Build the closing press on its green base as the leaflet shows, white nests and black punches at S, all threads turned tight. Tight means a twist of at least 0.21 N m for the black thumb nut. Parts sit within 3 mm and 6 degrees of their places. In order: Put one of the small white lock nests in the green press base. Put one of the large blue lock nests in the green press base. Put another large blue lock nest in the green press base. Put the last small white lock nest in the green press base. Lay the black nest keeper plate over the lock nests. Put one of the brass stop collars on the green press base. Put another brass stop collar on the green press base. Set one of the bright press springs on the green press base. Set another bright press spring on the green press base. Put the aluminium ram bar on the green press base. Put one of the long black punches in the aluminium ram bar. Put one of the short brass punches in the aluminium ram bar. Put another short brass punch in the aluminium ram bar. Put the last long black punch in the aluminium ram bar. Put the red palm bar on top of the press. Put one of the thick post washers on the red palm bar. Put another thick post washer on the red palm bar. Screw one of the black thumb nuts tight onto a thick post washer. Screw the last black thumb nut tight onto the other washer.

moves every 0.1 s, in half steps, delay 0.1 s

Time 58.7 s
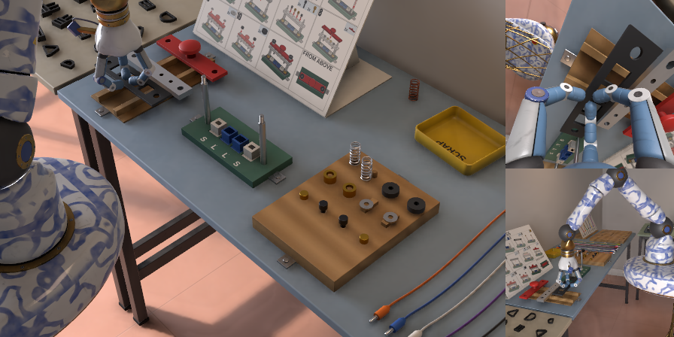C542 R430730572500600500573499568012t500484633i510508633m490508632e421610513

R567436450i490492491m509493492
R567436448t500510494i489492491m510493492
R567436448i489492490m510492491
R569440448t500511493i488491490m511492491
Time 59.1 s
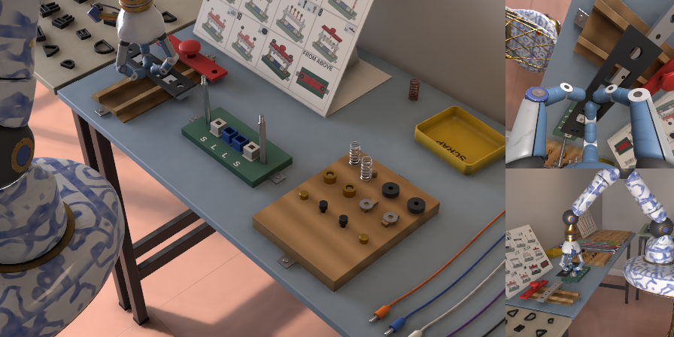C542 R444717561500600501574499568012t500484633i510508633m490508632e425602500

R575452444498502500500i487491489m512491490
R579466440
R583480438498502500500t500512492i486490488m513491489
R584486436
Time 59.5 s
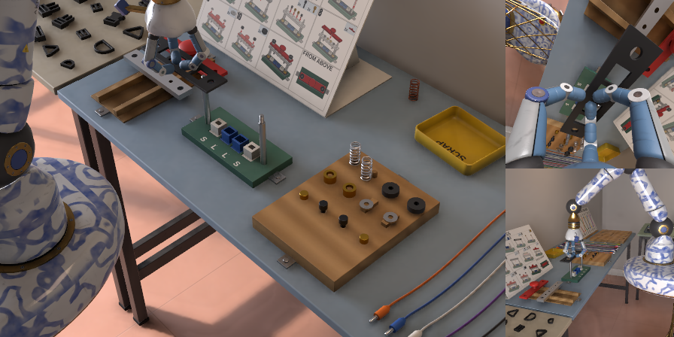C542 R458709551500600501574499567012t500484633i510508633m490508632e427598493

R581490438498502500500t500513491i485490486m514490488
R573494444
R556506457t500511492i487491489m512492490
R538520472t500511493
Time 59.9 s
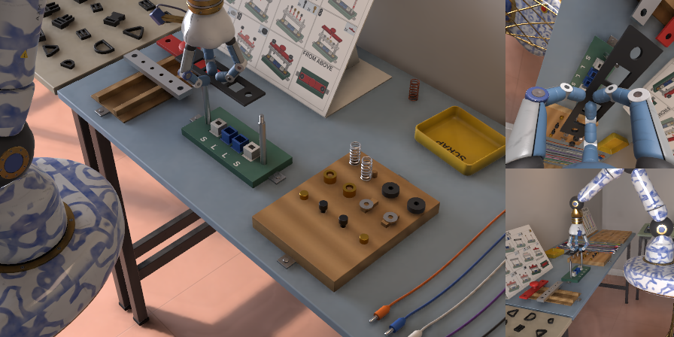C542 R475708538500600500575500566012t500484632i510508633m490508632e432597487

R519524487
R506520496
R500510498
R500504500
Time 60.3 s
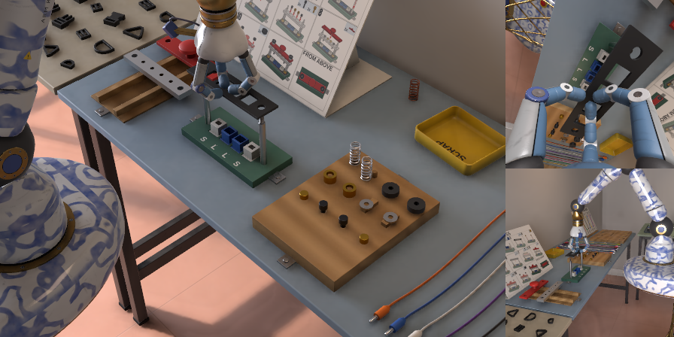C542 R478712536500600500575500566012t500484633i510508633m490508632e435599488

R500500500
hold
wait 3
R500506502i487492489m511492491
R500512502502500502500
